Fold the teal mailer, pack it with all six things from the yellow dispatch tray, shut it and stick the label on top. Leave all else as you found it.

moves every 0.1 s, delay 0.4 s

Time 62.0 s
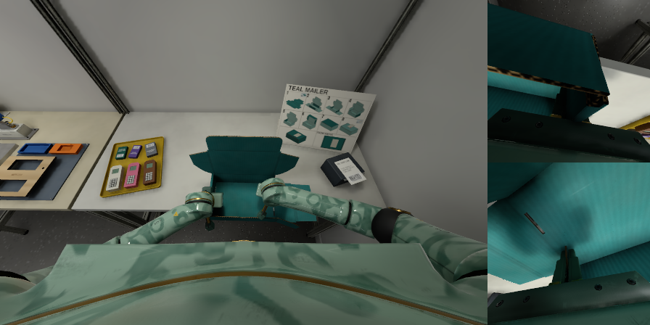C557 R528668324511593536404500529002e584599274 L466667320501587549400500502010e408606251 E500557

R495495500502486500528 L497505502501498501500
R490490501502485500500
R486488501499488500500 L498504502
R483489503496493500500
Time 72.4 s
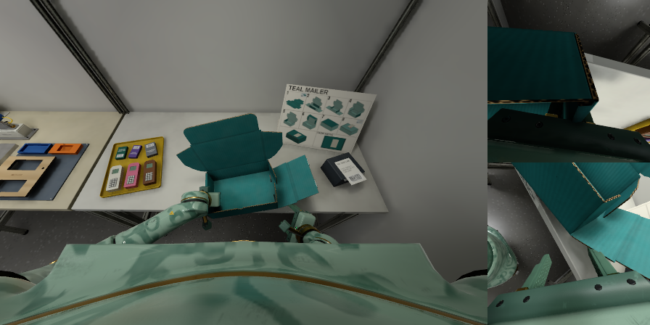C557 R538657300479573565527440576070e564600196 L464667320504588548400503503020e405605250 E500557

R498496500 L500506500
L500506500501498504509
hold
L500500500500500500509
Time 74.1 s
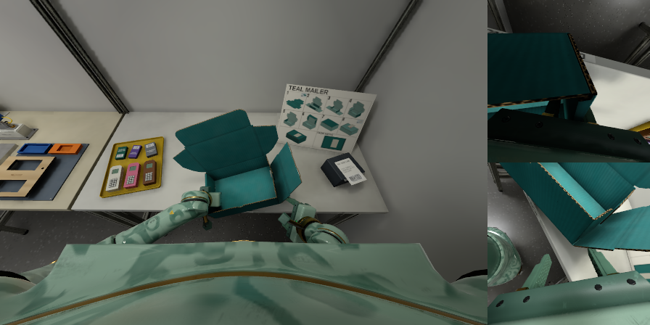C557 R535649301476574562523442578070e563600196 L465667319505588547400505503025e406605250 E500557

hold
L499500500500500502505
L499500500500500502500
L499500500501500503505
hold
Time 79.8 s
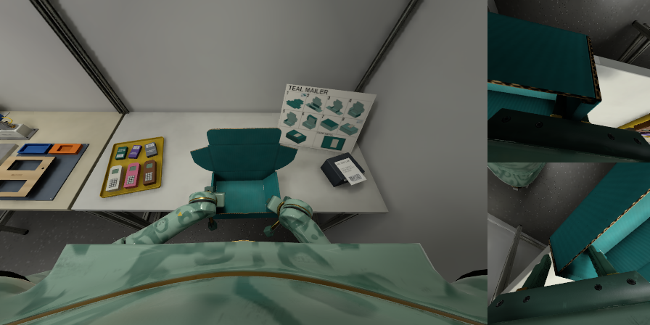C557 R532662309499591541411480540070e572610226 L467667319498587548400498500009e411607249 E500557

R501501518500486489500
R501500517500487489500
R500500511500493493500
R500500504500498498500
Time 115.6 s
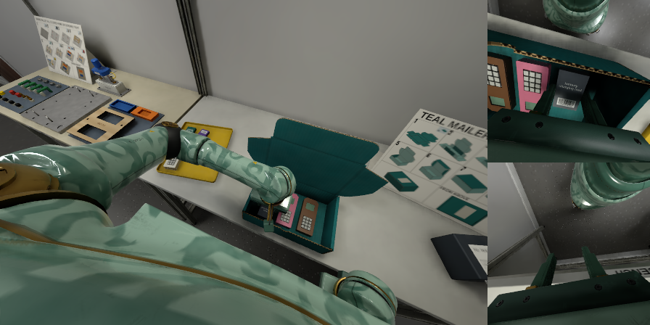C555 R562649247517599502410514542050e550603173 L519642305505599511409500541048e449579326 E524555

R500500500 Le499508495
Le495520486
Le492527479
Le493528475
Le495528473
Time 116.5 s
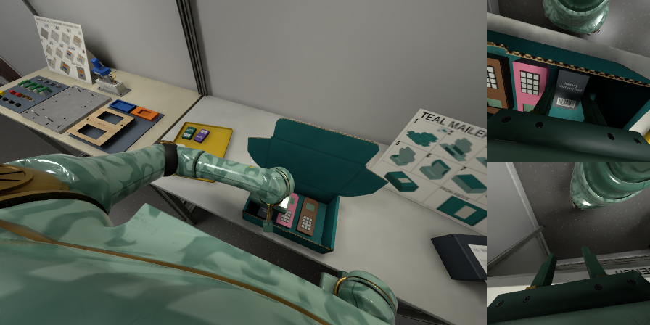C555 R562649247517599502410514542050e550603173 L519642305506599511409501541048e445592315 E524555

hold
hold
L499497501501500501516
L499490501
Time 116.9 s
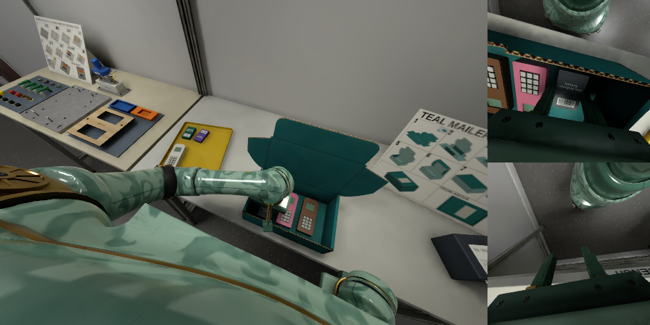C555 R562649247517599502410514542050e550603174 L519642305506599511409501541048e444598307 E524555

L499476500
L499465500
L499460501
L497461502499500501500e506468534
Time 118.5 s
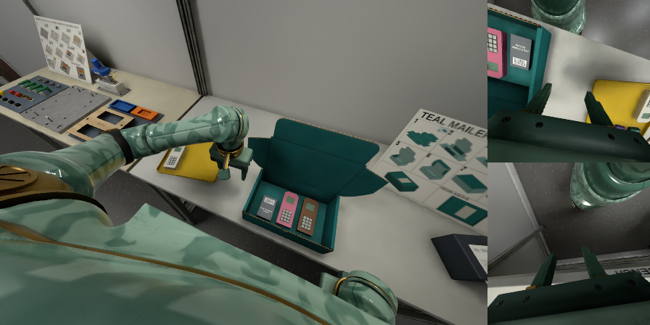C555 R562649247516599502410514542050e550603173 L484618327499600500406499535064e410577319 E524555

L449503525500497501500
L452502524500497501500
L457501521501496500500
L462500519503496499500e482485487
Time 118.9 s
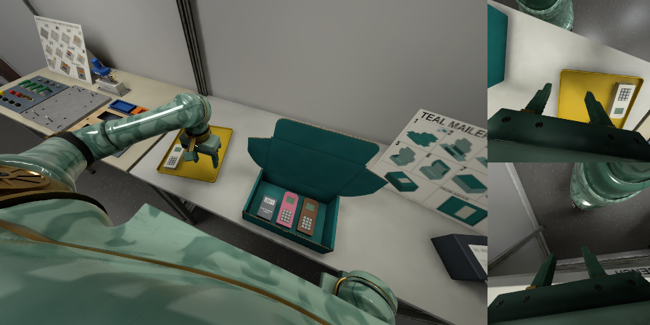C555 R562649247517599502410514542050e550603173 L459620339497600496405499532064e393570310 E524555

L465500519504495498500
L468500517504495498500
L480499510
hold
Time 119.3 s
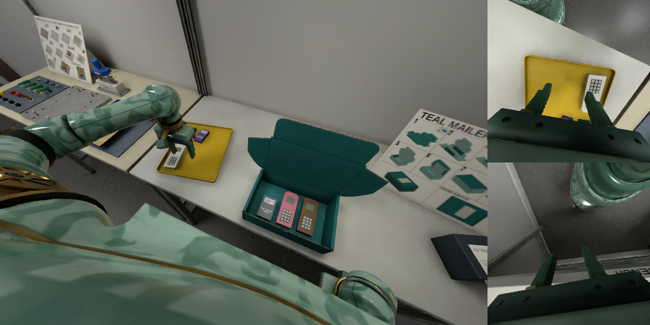C555 R562649247517599502410514542050e550603173 L439621349498600496403499526064e383562304 E524555

hold
L501500500
L500502501500499500503
L498513506
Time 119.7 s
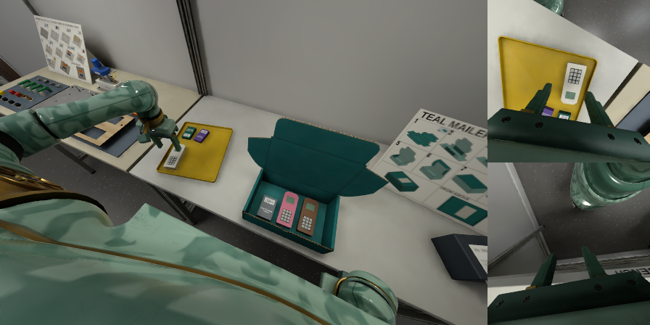C555 R562649247517599502410514542050e550603173 L428621355500600500402500521064e379557302 E524555

L498524511500499500500
L498528512500498500500
L498528509
L499527504
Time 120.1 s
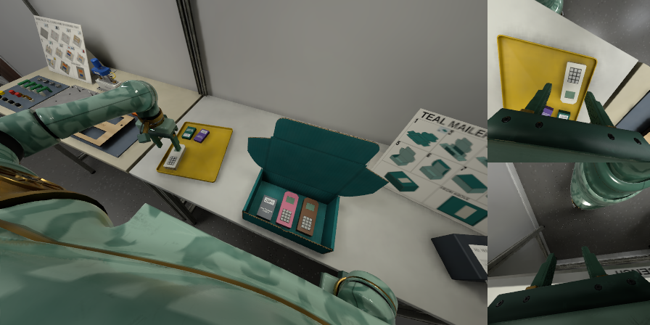C555 R562649247517599502410514542050e550603173 L428622356500600501402500520067e380559302 E524555

L500524501
L500519500
L500513500
L500506500
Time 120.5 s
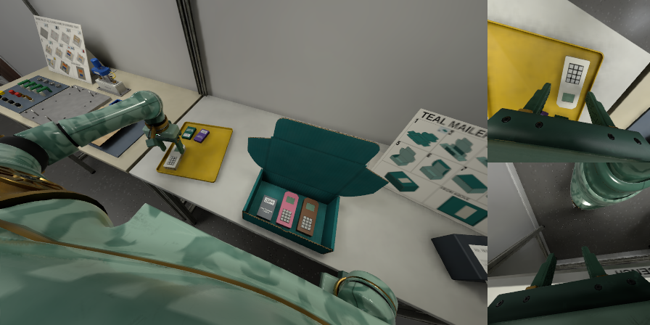C555 R562649247517599502410514542050e550603173 L427635360500600500402500519067e385568302 E524555

L500502500
L500500500
hold
L500499500500499500460
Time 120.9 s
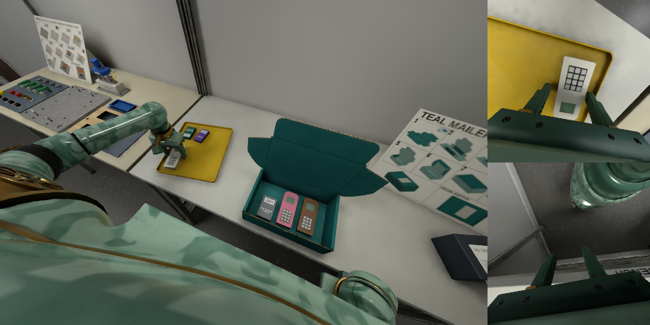C555 R562649247517599502410514542050e550603173 L427642360500600500402500519067e387571302 E524555

L500499500500499500460
L500499500500500500460
L500499500500501500490
L500499500500500500490
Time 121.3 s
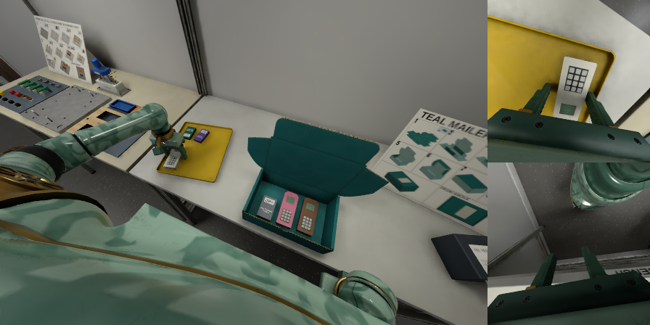C555 R562649247517599502410514542050e550603173 L427643360500600500402500518061e387571302 E524555

L500500500500500500490
hold
hold
L500481499
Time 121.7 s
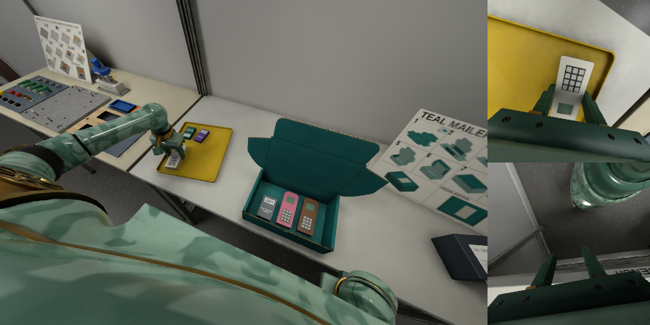C555 R562649247517599502410514542050e550603173 L427643360500600500402500518049e387571302 E524555

L501464498
L507460495
L514465491499501500500e497488504
L527475485499502501500
L539485479498502501500
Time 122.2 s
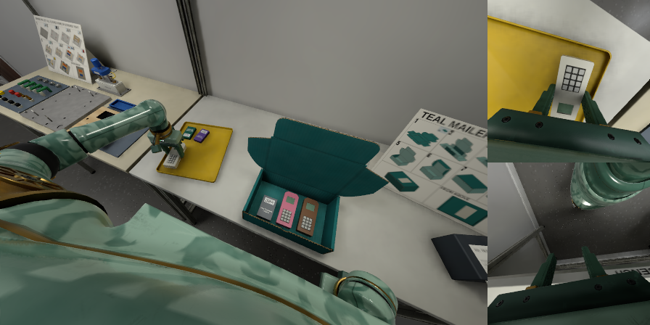C555 R562649247517599502410514542050e550603173 L427635360500600501402500518049e384567302 E524555

L547490474498503501500
L550492472498503501500
L552492470498503500500
L553492468498503500500e530517518
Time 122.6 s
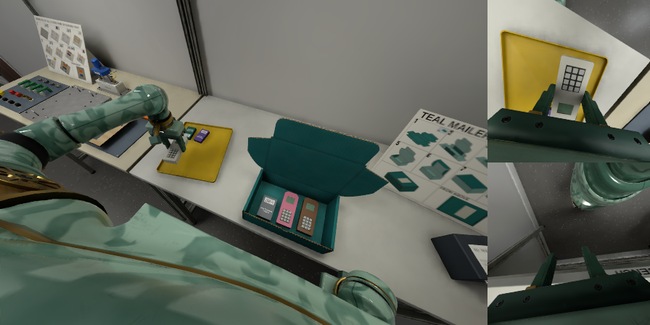C555 R562649247517599502410514542050e550603173 L438624354499600500402499521049e385565305 E524555

L553492467499503500500e534516518
L553492467499503499500e536512519
L553491467499503499500e540509521
L552491467499502499500e544507521
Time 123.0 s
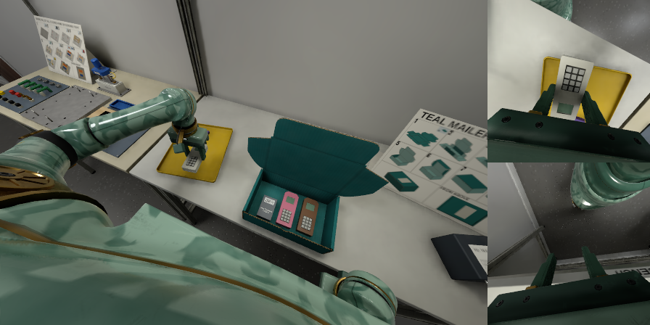C555 R562649247517599502410514542050e550603173 L461620341498600497403498525049e396571312 E524555

L550491468499502499500e546505518
L551492468500503499500e551503516
L551493470500503499500e553501513
L550494473500502499500e553500508
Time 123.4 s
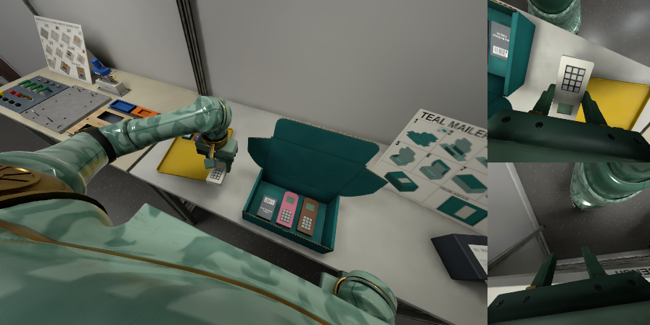C555 R562649247517599502410514542050e550603173 L484617326498600497404499529049e414576321 E524555

L550495477500503498500e553501503
L551497480501504498500e553501498
L550498483501503498500e551502493
L548500486501503498500e546503488
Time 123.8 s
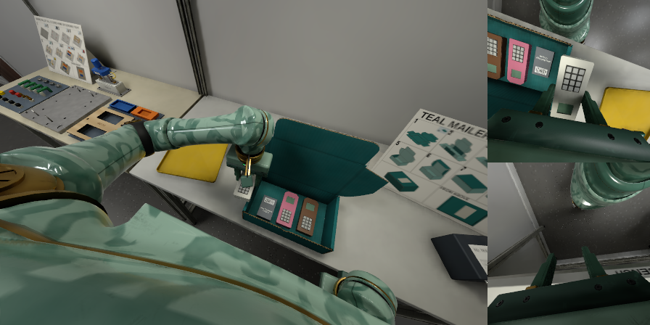C555 R562649247517599502410514542050e550603173 L507614313498600498406499533049e438576327 E524555

L538509489501503499500e535510484
L527519492501502499500
L514530496
L504537499
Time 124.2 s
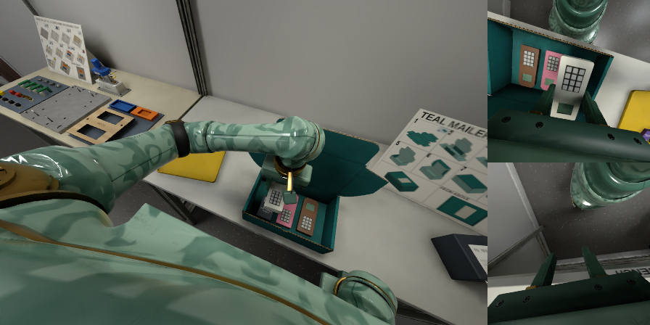C555 R562649247517599502410514542050e550603173 L529613305499600500408499539049e461576325 E524555

L499539501e491529476
L499536501
L499527501
L498518501
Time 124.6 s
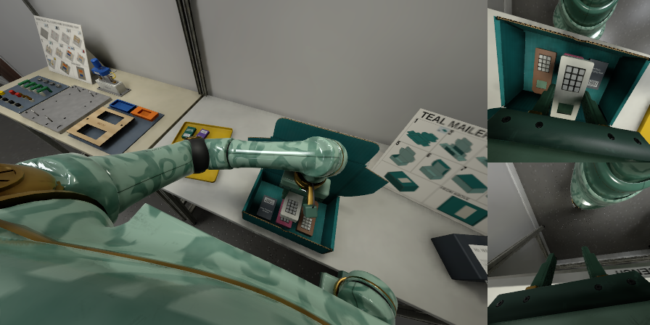C555 R562649247517599502410514542050e550603173 L536625303500600501409499540049e467585316 E524555

L498509501
hold
hold
L499497501500500500516
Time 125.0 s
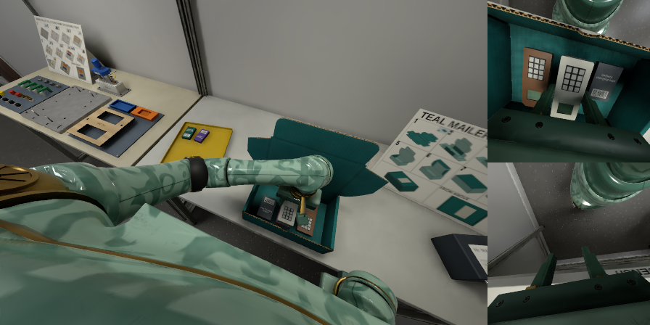C555 R562649247517599502410514542050e550603173 L536637303500600501409500541049e465592309 E524555

L499489501
L499474500
L498463500
L491464504e498480520
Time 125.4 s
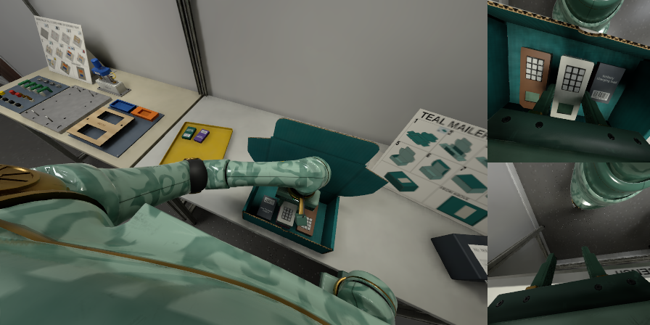C555 R562649247517599502410514542050e550603173 L536636303500600501409500541065e464592310 E524555

L482470509500499500500e487482521
L467482517500498500500e469489519
L453492524500498500500e452496515
L446497528500498499500e443499509
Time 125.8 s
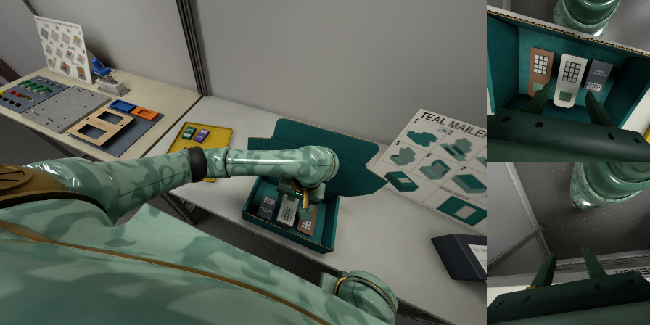C555 R562649247516599502410514542050e550603174 L535623304501600501409500540065e465585317 E524555

L444499529500497499500e440498503
L444499529500497500500e441497498
L445499530501498500500e442496493
L445500532502498500500e445494489
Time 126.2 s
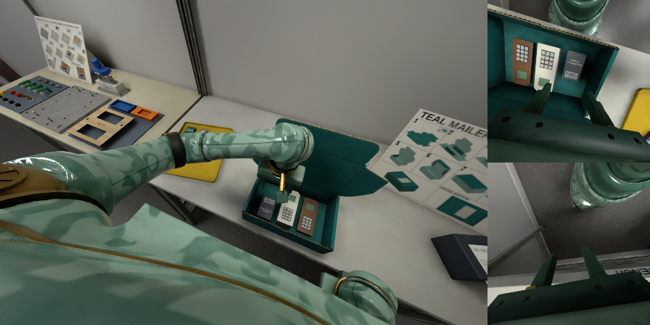C555 R562649247516599502410514542050e550603173 L517618313503600502407502538065e446582323 E524555

L447500535502498500500e450493486
L451500538503498500500e458493485
L454501541504499500500e464492485
L459501539505499500500e472493486
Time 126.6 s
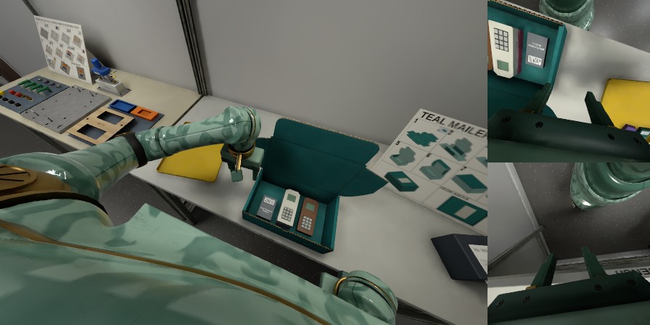C555 R562649247516599502410514542050e550603173 L492617327504600503406503534065e420581320 E524555

L463501538505499501500
L465501537504499501500
L466501537504499500500
L467502538505498499500e489498492
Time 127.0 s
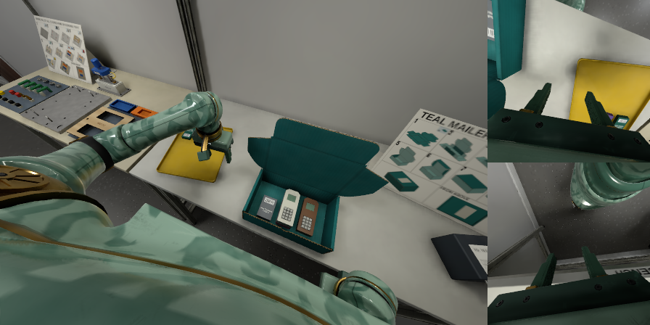C555 R562649247516599502410514542050e550603173 L473618344505600508405502532065e404578313 E524555

L467502537505498499500e492500493
L469501535504498499500
L471501533504498499500
L472502533504497499500
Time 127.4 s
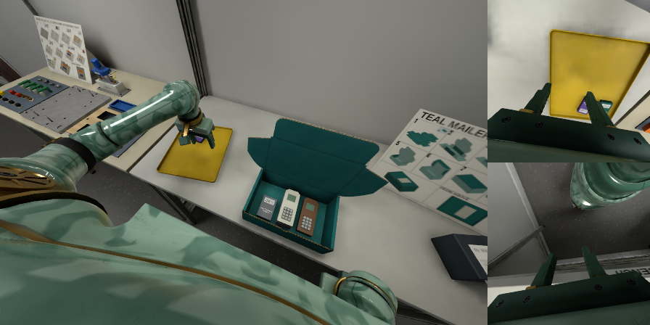C555 R562649247517599502410514542050e550603173 L457619361505599514405501531065e397575310 E524555

L472502532504497500500
L473501531504498500500
L475501530504498499500
L485501518
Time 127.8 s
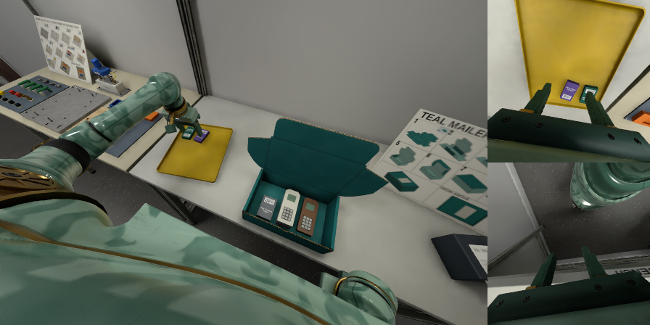C555 R562649247517599502410514542050e550603173 L444620377506598519404501528065e396574310 E524555

L495500506
hold
hold
hold
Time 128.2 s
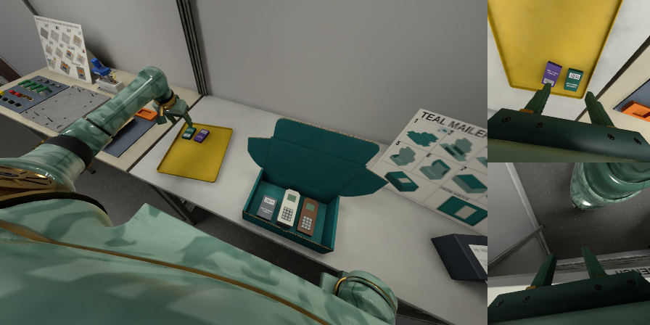C555 R562649247517599502410514542050e550603173 L433621388507597523403501525065e397574311 E524555

hold
L502510511500500500492
L503521523
L504526527
L503525523
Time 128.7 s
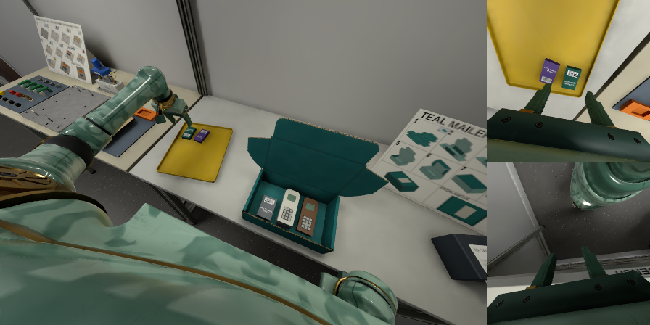C555 R562649247517599502410514542050e550603173 L433621388506597524403500525065e397574311 E524555

L502527514
L501528506
L500523502
L500515500
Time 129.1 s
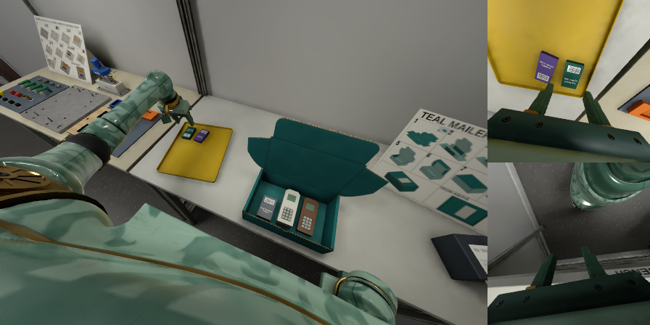C555 R562649247517599502410514542050e550603173 L435630397507597523403500526057e408577317 E524555

L500507499
hold
L500500500
hold
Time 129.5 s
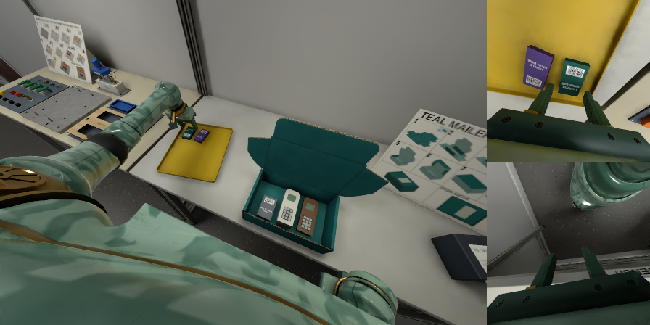C555 R562649247517599502410514542050e550603173 L435641400506597523403500526057e413580318 E524555

L500500500500500500460
L500499500500500500460
L500499500500500500460
L500500500500500500490
L500500500500500500490
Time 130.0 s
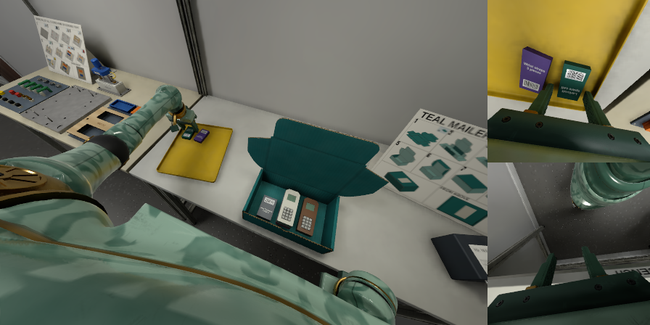C555 R562649247517599502410514542050e550603173 L435642400506597524403500526057e413580318 E524555

L500499499500500500490
hold
hold
hold
hold
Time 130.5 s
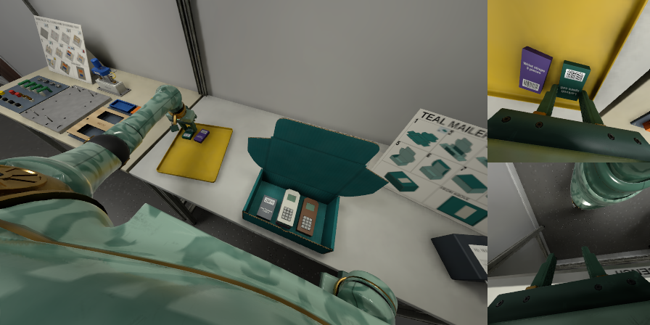C555 R562649247517599502410514542050e550603173 L435642400506597524403500526041e413580318 E524555

hold
L500481500
L501462498
L503457491
L507460483498501501500
L514468470495502503500
L520474458494503505500
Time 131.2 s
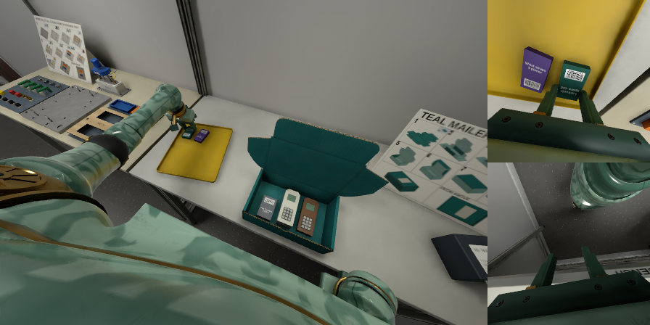C555 R562649247517599502410514542050e550603173 L435636400506597524403500525041e410578317 E524555

L525478451494503505500
L529480448493503505500
L533483449493504505500e498493503
L537486451495504504500e504495507
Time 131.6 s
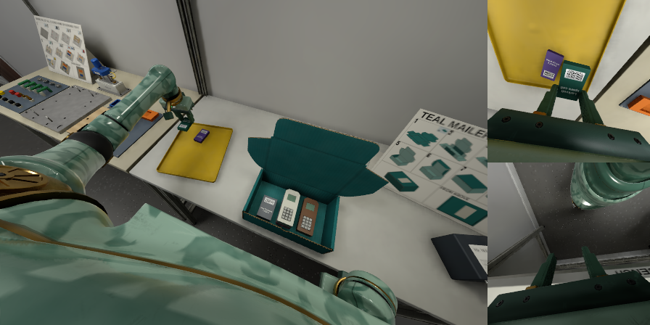C555 R562649247517599502410514542050e550603173 L440620390503598521404498527041e402575315 E524555

L543489453497503503500e511495511
L546491456497503503500e518496516
L547492457498503503500e525496519
L548494457499503502500e530495520
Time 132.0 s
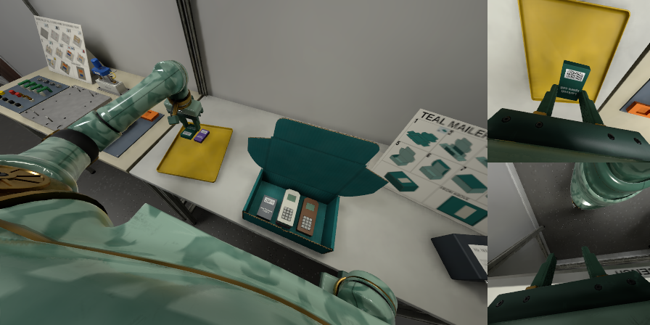C555 R562649247517599502410514542050e550603173 L453612369497599514406492532041e400572316 E524555

L548494458499503502500e534493521
L546495460499503501500e537488522
L545498461500502499500
L545502462501502496500
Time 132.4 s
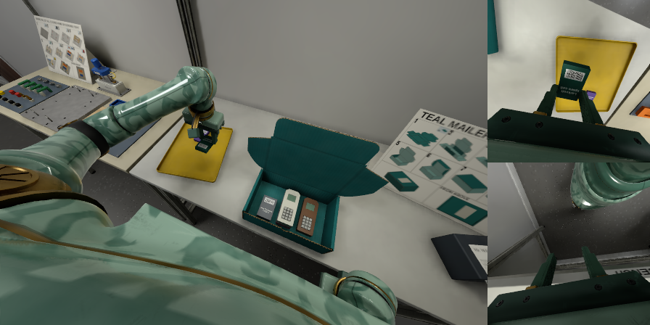C555 R562649247517599502410514542050e550603173 L473608349493599513408488537041e411570323 E524555

L545505463503501494500
L545508463504501493500e541516498
L544509464504501491500e539516495
L542511466504500491500e536512495
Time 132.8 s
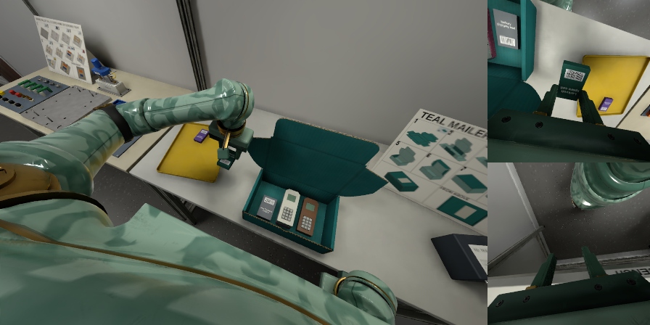C555 R562649247517599502410514542050e550603173 L492607332493599514409488540041e428567331 E524555

L533517474503500493500
L523525481502500494500
L512534490
L504540497
